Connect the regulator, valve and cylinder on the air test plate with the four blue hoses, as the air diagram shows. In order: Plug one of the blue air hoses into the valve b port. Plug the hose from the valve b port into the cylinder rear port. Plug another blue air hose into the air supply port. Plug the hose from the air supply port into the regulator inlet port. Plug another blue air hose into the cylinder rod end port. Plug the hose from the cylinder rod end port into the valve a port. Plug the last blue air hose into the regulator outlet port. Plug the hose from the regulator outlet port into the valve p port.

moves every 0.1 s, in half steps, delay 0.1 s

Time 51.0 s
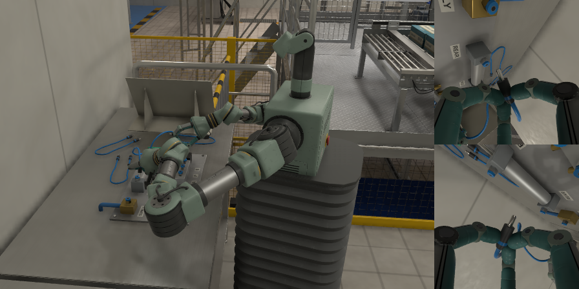C528 R458687625409539482519501402007t500484632i505507630m493507630e555686685 L433686566442556559421479442007t500514632i504491631m492491631e470658461

R542536516482508525500 L466502612574486491500
R531544507489504517500 L473518586559492492500
R519546501494502510500t500522484i484482476m516479478 L481534559542496494500
R509542500t500519487i488483481m512481483 L491548530523498497500
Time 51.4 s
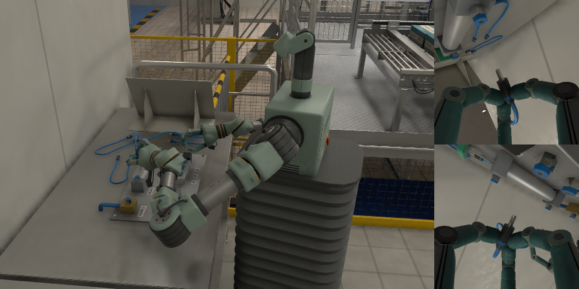C528 R465694629403520484515491401007t500484632i505507630m493507630e574696682 L426686589438527574427516433007t500514632i504491631m492491631e470678475

R504536498t500517489i490484484m510482486 L497554511511498499500
R503526496498500501500 L500546500t500478484i481517476m522517477
R502518499t500520487 L502532499t500482487i485515481m518515482
R502508499t500521486 L502516499501500502500
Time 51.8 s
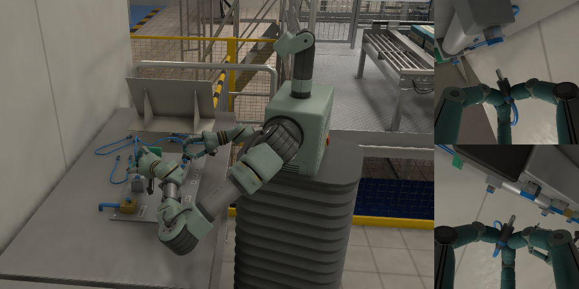C528 R465700629403519484515491402007t500483632i505506630m493506630e579699680 L425694591438523575428521434007t500514632i504491631m492491631e475688478

Lt500481487
hold
Rt500520487
hold
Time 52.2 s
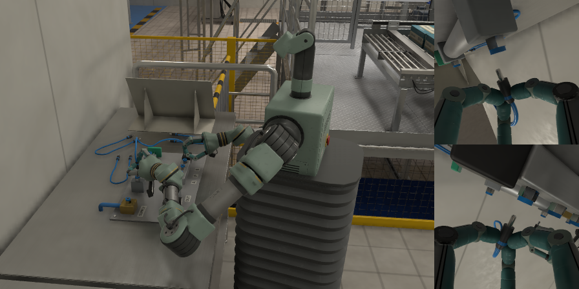C528 R465701629403519484515490402007t500483632i505506630m493507630e579700679 L425696591438522575428521434007t500514632i504491631m492491631e476690479

hold
hold
L503496496
R501496497
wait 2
L502498499
hold
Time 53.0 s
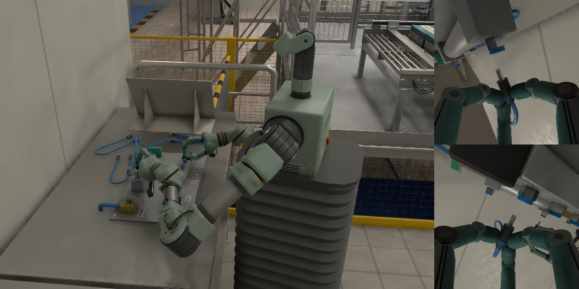C528 R465701629403519484515490402007t500483632i505506630m493507630e579700679 L425696591438522575428521434007t500514632i504491631m492491631e477690478

hold
R503504496 L501502497499500503500
R502508495 L500508496497500508500
R503514494501500502500 L497514495497500511500
R502516495 L500518496497500511500
R503520496 L501518497499500507500
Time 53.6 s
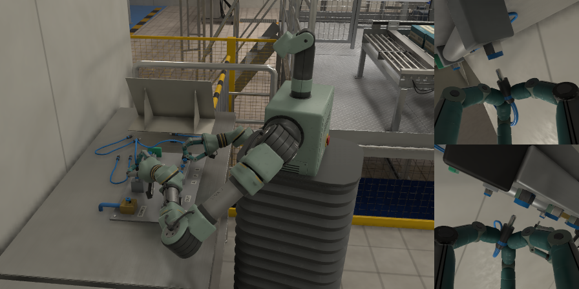C528 R465703628403519484515490402007t500483632i505506630m493507630e579701678 L424698590437521575427518434007t500514632i504491631m492491631e478691478

R504518498 L502518499
R502516499 L502516499
R502512499 L502510499
L502506499t500480485i483516479m519515480
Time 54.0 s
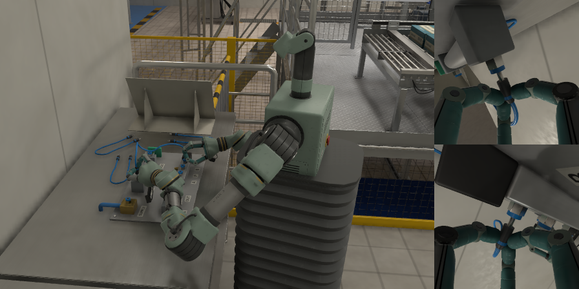C528 R465706628403518484515491402007t500483632i505506630m493507630e581703676 L424701590437519575427515434007t500514632i504491631m492491631e480693478

Rt500522485i488483481m512481483 Lt500478483i481517476m522517477
Rt500524483i486482478m515480480 Lt500476481i479519472m524518473
Rt500525481i484481474m517479476 Lt500475480i478519470m525518471
Rt500524482
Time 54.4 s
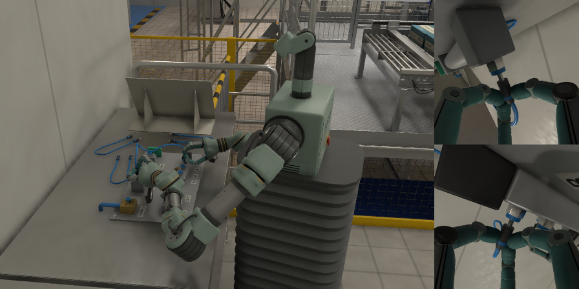C528 R465707628403518484515491402007t500483632i505506630m493507630e581703676 L424702590436519575426515434007t500514632i504491631m492491631e480694478

Ri484481475
R502504499 L502506499
R502512499 L502512499
R502520499 L502520499
R502526499 L503526501
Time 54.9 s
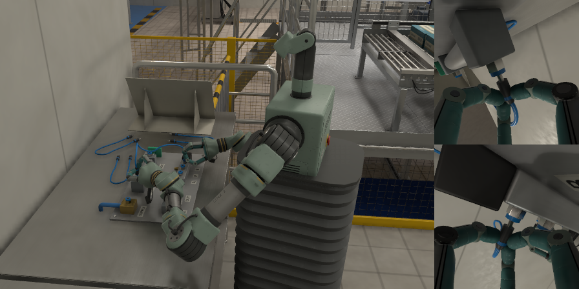C528 R465707628403518484515491402007t500483632i505506630m493506630e581703676 L424702590436519575426515434007t500513632i504491631m492491631e480694478

R502526499 L503528501
R502528499 L503530501
R502528499t500524481i480485473m523485474 L502530499
R500524500 L501528502
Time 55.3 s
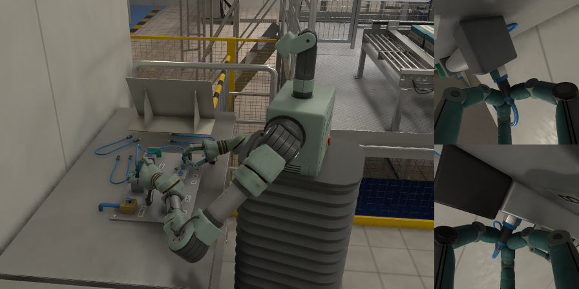C528 R465709628403517484515492401007t500483632i504506630m493506630e582704674 L424705590436518575426515434007t500513632i503491631m492491631e481695479

R502520499 L501520502
R502512499499500498500 L501514502
R504504498 L501506502
R504498498 L501498502
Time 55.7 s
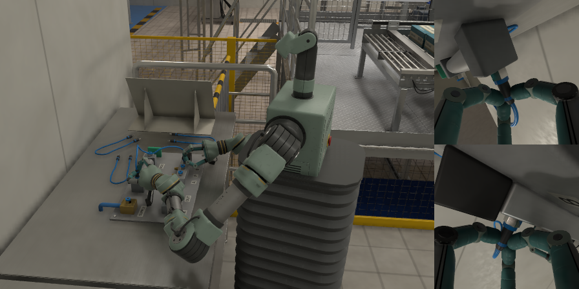C528 R465709628403518484515492401007t500484632i504507630m493507630e582704675 L424705590436518575426515434007t500513632i503491631m492491631e481696479

R504492498 L503494501
R503490496 L503492501
hold
R503494496t500521484i481485476m521485477 L503496501
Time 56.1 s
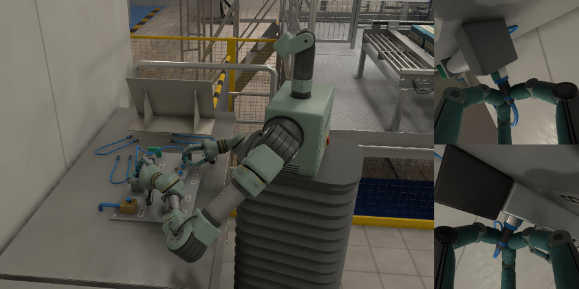C528 R465709628403519484515492401007t500484632i505507630m493507630e582704675 L424704590437520575427515434007t500513632i504491631m492491631e481695478

R504498498t500523482i479484473m522483474 L503500501
hold
hold
Rt500522483i480485474m522484475 Li478518470
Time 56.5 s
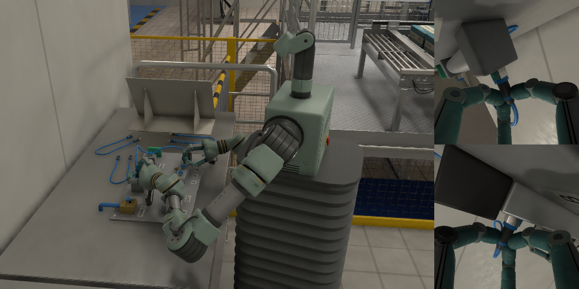C528 R465709628403518484515491401007t500484632i505507630m493507630e582704675 L424704590436519575427515434007t500513632i504491631m492491631e481695478

Rt500512493i489491489m512491490 Lt500479483i481517474m522517475
Rt500499500i499500500m501500500 Lt500489492i492511488m511510489
Rt500498500i501501500m499501500 Lt500502499i507502499m497501499
Rt500498499i502501500m497501500 Lt500505500i512499501m492498501
Rt500497499i503502500m497501500 L500500500t500505501i514498502m490498503
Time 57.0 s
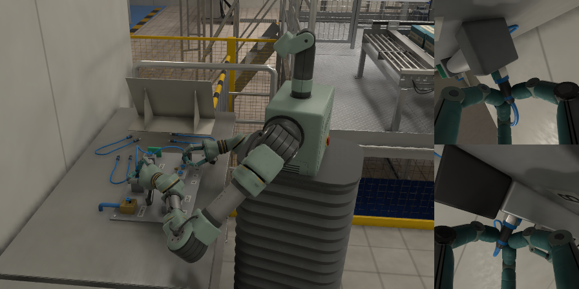C528 R466709628403518484515491402011t500481633i506508631m492508631e582704675 L424704590436519575427515434010t500516632i506491631m492491630e481695478

Rt500497499i508503500m494502500 Lt500504501i513498503m490499503
Rt500497500i508502501m493502501 Li507499501
R502498499t500500501i507501501m494501501 Lt500500499i503501500m499501500
Rt500502501i506500502m496500502 Lt500499500
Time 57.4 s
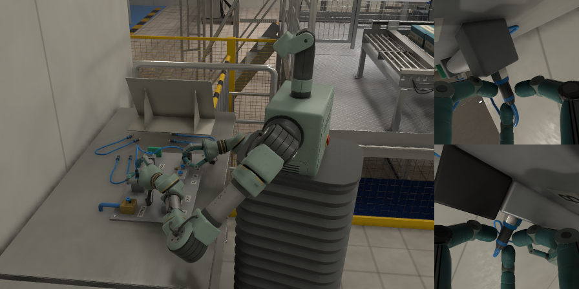C528 R465709628403518484515491401020t500478632i512510631m486510631e582704675 L424705590437519575427515434025t500520633i518489632m481490633e481695479

Ri506499502 L502498499t500499500i500501501m502501500
R503498501t500502500i507499502 Li500501501
R507498501 Lm501500500
R517492502i507499503 L502496499i499502500
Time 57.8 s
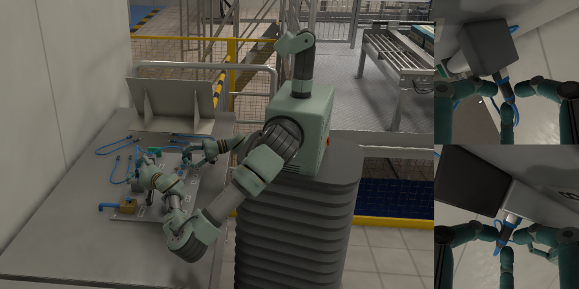C528 R465709628403518484515491402021t500480633i513510631m484510633e582704675 L424705590437519575427515434023t500519633i518490633m483491633e481695479

R530488505i507500502 L503496496
R540476511496502497500i505500502 L505492493
R546462519487504493500i499501500 L511490490
R531448534471508483500i497500499 L516486483
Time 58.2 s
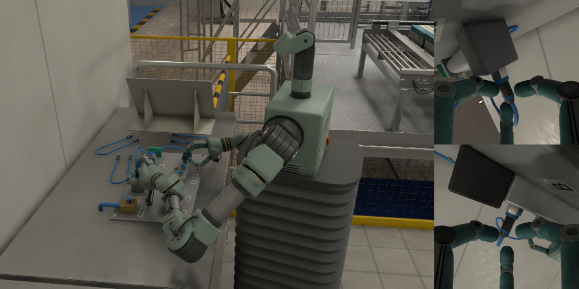C528 R470707629403519484514491401025t500481633i520509634m484510633e585702677 L424704590437520575427515434022t500519633i517491633m483490633e481695478

R509438547453514475500i496500499 L521482476i500499500
R479430560437520465500 L521474467496500502500
R458426567427528459500 L517466459489500501500
R446424573421534456500 L506456454479502502500
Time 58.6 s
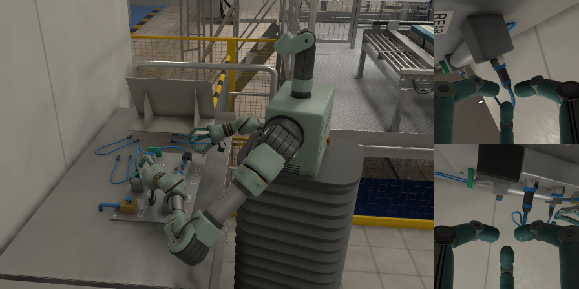C528 R471696639406530486501459409023t500481633i517509633m484510633e585694685 L428701585436520575427514434022t500519633i517491633m483490633e482693474

R442424575420538454500 L495448451468504503500
R443426577421544456500 L477438447455506505500
R443430577422548455500 L461430446446508505500
R447442580425554456500 L449426445437512505500
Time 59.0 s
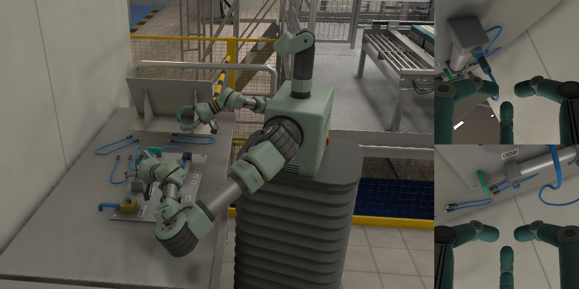C528 R462685651412547488470429437022t500481633i517509633m484510633e570681692 L427694578437531571425501434023t500519633i517490633m483490633e476679466

R449454588428556456500 L448428444434514503500
R451470596431562459500 L455434435433518501500
R451482602434566460500 L465442428432522499500
R453492605439570460500 L481454420433526497500
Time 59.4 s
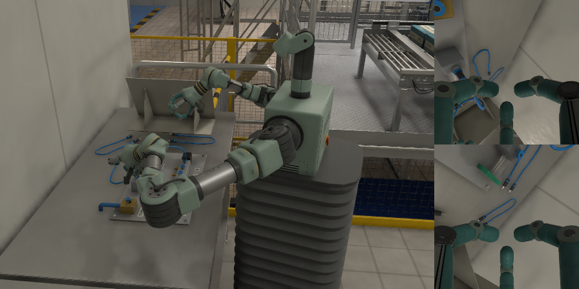C528 R452677667424565491436424489022t500481633i517509633m484510633e556669695 L417682567441555559421475444023t500519633i517490633m483490633e467653463

R454494607441572461500 L493468413434528494500
R458500601446576461500 L507482406437530492500
R464508591451580462500 L516490401438534489500
R478530570456584462500 L528496402441536486500
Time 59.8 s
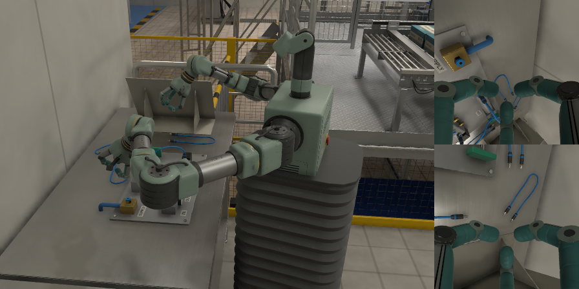C528 R443677688442581494429452552022t500481633i517509633m484510633e544659693 L415677549452579538412458476023t500519633i517490633m483490633e467637461

R497552547459586465500 L541498409442538483500
R515576524465588467500 L552502419443538482500
R529592508467590467500 L565504430444540479500
R536602499473588469500 L575508441447540476500
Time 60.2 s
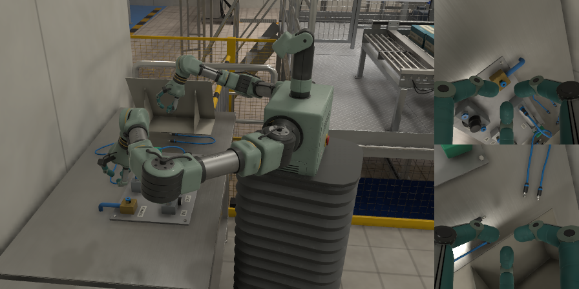C528 R442688696459591499461484590022t500481633i517509633m484510633e534654689 L422677532467593517407465512023t500519633i517490633m483490633e470630458

R535606493479580473500 L582510450450540474500
R529602494486564478500 L578510459458536475500
R520594494493546486500 L570508466466532477500
R512578498495526491500 L554506474474524480500
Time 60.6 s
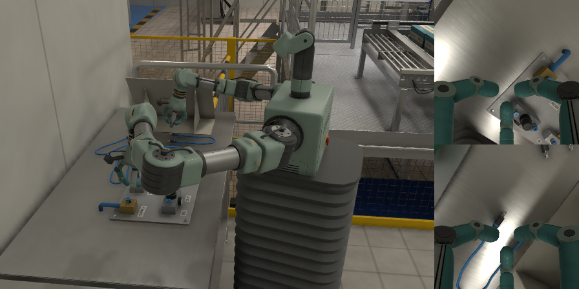C528 R448707696475597502505499600022t500481633i517509633m484510633e533659687 L436679523483598495410486541023t500519633i517490633m483490633e470625459

R507556496 L540504481481516485500
R504530498 L527502491488510490500
R504512498
hold
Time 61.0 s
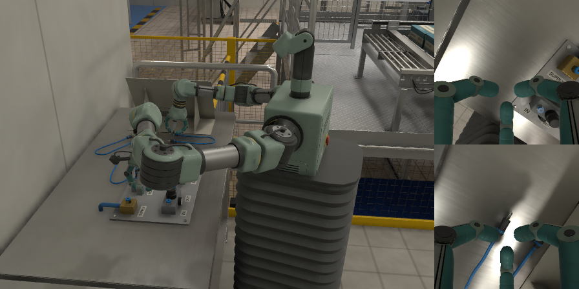C528 R449717696478598503512500599022t500481633i517509633m484510633e532664685 L443680519490599486414498551023t500519633i517490633m483490633e469623460

hold
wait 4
L503500501
hold
hold
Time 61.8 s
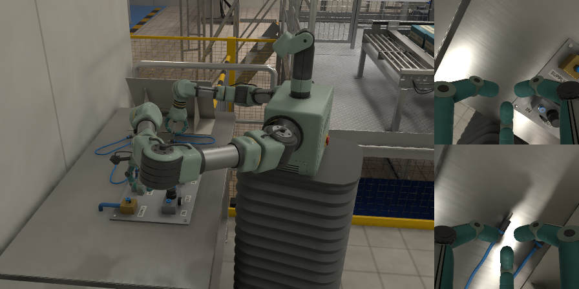C528 R449717696478598503512500599022t500481633i517509633m484510633e532664685 L443680519491598485414499551023t500519633i517490633m483490633e469623460

hold
R503504501501502502500t500495500i504503500m495502500
R503514501500502504500
R504526500500504504500m496502500
R504534500500504504500i502501500
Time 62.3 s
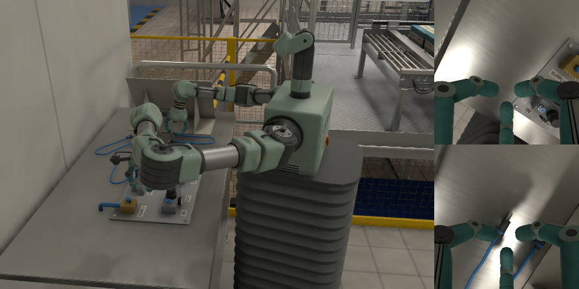C528 R449718696477597503513500599029t500477633i519511633m481511633e533665685 L443681519491598485414499551023t500519633i517490633m483490633e469623460

R504536498
R502532499
R504522498
R504512498
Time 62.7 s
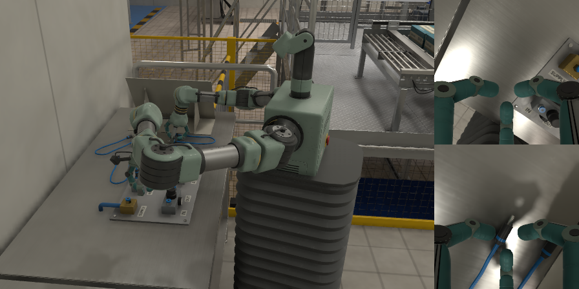C528 R449725696475597503515500599032t500476633i521512633m479512633e534668684 L443681519491598485414499551023t500519633i517490633m483490633e469623460

hold
hold
hold
R502504499t500505500i496498500m502498501
R502506499t500506500i495497500m503498501
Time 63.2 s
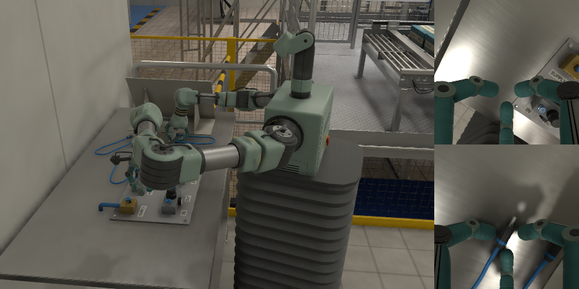C528 R449726696475597504515500599032t500476633i521512633m480512632e534669684 L443681519491598485414499551023t500519633i517490633m483490633e469623460

R502506499m503498501
R502506499t500504500i495497500m503498502
R502506499t500503500i495497500m502499502
Rt500503500i495497500m502499502
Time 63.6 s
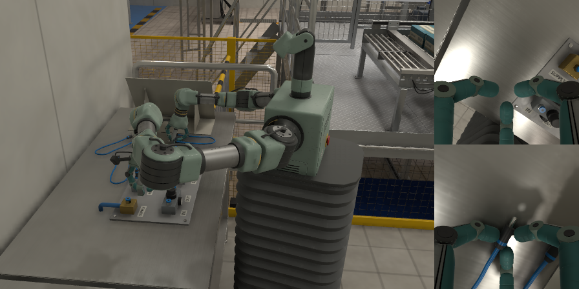C528 R449727696476597504515500599021t500482633i516509633m484509631e534669684 L443681519491598485414499551023t500519633i517490633m483490633e469623460

Rt500498500i495497499m502499502
Rt500501499i497498498m500500501
R501506497t500506496i493495494m505497497
Rt500511494i490493491m509494494
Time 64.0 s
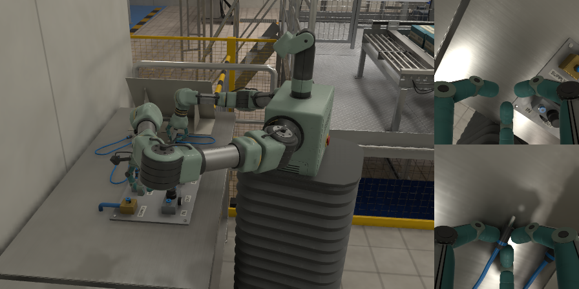C528 R449727696476597504515500599016t500482633i512508633m487508631e534669684 L443681519491598485414499551023t500519633i517490633m483490633e469623460

Rt500511493i489492490m510493492
Rt500511494i490491491m509492494
Ri492490493
Ri494490493
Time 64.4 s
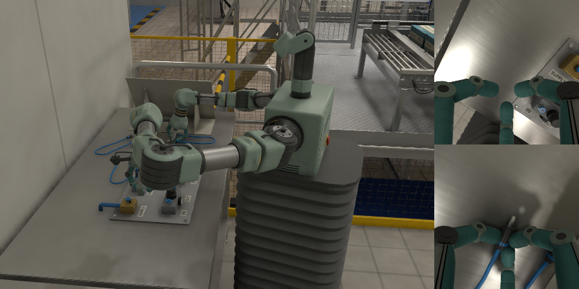C528 R449727696476597504515500599010t500484631i507508630m490508629e534669684 L443681519491598485414499551023t500519633i517490633m483490633e469623460

Ri495490494m507491494
hold
hold
R502494499t500517489i489485486m514487486 L502496499
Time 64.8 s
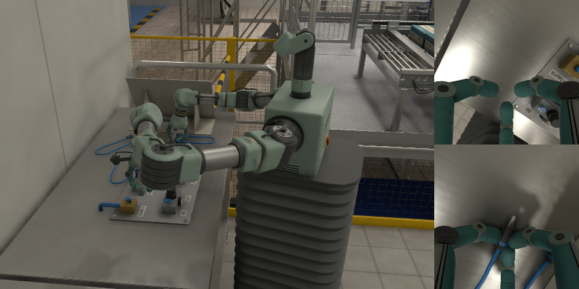C528 R449727696476597504515500599009t500484632i506508631m490508630e534669684 L443681519491598485414499551023t500519633i517490633m483490633e469623460

R502482499501498502500t500523482i482481476m521483476 L501496497
R504460498501490502500i481481475m521483475 L502498495
R505436497504480503500t500521485i485482482m518484481 L503498492
R508418498507460505500t500517489i490484487m514485485 L504496491
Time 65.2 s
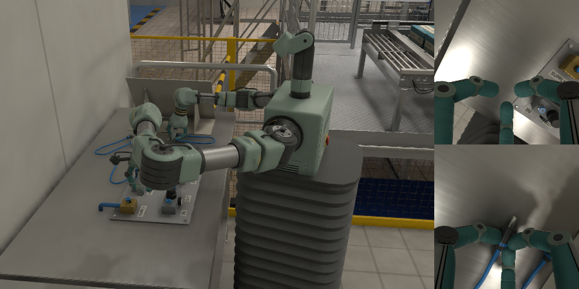C528 R449726696476597504514500599008t500485631i504507630m492508629e534668684 L443681519491598485414500551023t500519633i517490633m483490633e469623460

R510410497512440505500i485486483m516488485 L503496489
R510406497517422507500t500519488i483485481m517488483 L502496487
R509406495520412508500t500521485i481484477m520486479 L499498485
R510406497523406510500t500523483i479483474m522485476 L498498483
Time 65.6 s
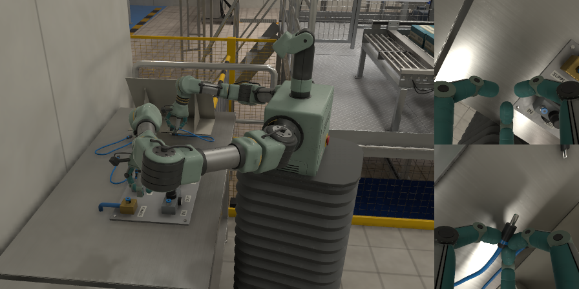C528 R450712696472596502487494599007t500485631i504507630m492507630e537663688 L443680518491598485414499551023t500519633i517490633m483490633e470623458

R510406497526404511500t500524482i478482472m523484474 L500498482
R512406496527404513500 L501498479
R511406494529406512500 L501498477
R511406494530406514500 L501498475
